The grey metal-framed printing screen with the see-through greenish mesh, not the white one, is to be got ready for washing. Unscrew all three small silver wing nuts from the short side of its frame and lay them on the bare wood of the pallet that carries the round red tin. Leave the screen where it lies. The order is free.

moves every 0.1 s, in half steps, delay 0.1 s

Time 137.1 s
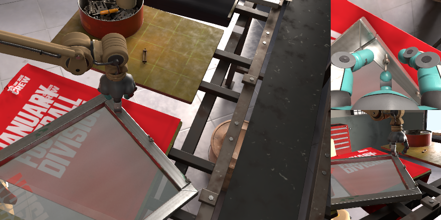C554 R474735430500600500582500443044t500468620i529516619m472516620e375642413

R499500499500588500500
R499500499500556500500
hold
hold
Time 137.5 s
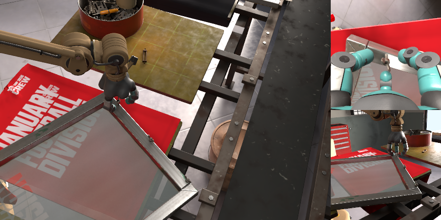C554 R473735430500600500551500414044t500468620i529516619m472516620e375643412

R499498501501500499500
hold
R500498500500500500500
hold
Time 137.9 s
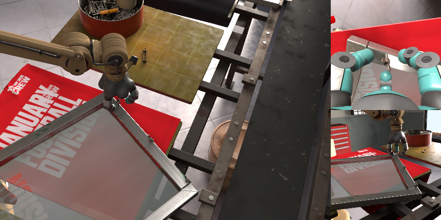C554 R473734430500600500551500414044t500468620i529516619m472516620e375642412

Rt500502500i499499500m501499500
R499500499t500505500i496498500m504498500
hold
R500500500t500505500i496498500m504497500
R500500500t500505500i496498500m505497500
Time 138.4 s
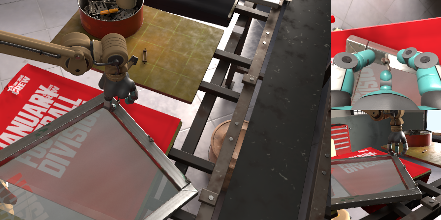C554 R473735430500600500551500414039t500471620i526515619m474515620e375642412

R500502500t500505500i496498500
Rt500505500i496498500m505497500
Rt500505500i496497500m505497500
R500500500t500505500i496497500m506496503
